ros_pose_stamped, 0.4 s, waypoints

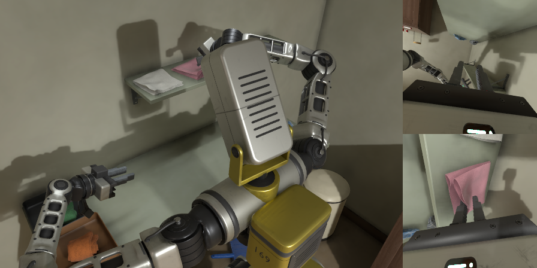R 537 -250 397, 73 -7 -68, 66 31 68, 14. L 398 173 219, 9 -95 -31, 100 9 0, 30. Base. Camera -303 468 917, 61 -52 -60, -65 -76 0
right_pose: {position: {x: 0.5372, y: -0.2502, z: 0.3969}, orientation: {x: 0.548, y: 0.734, z: 0.210, w: 0.342}}
right_gripper: {position: 0.0144}
left_pose: {position: {x: 0.3981, y: 0.1734, z: 0.2194}, orientation: {x: 0.546, y: 0.597, z: -0.397, w: 0.434}}
left_gripper: {position: 0.0299}
base: {forward: 0.0000, left: 0.0000, turn_left: 0.000}

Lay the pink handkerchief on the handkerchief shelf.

right_pose: {position: {x: 0.4724, y: -0.2613, z: 0.4376}, orientation: {x: 0.547, y: 0.734, z: 0.211, w: 0.342}}
left_pose: {position: {x: 0.3983, y: 0.1735, z: 0.2196}, orientation: {x: 0.546, y: 0.597, z: -0.397, w: 0.434}}
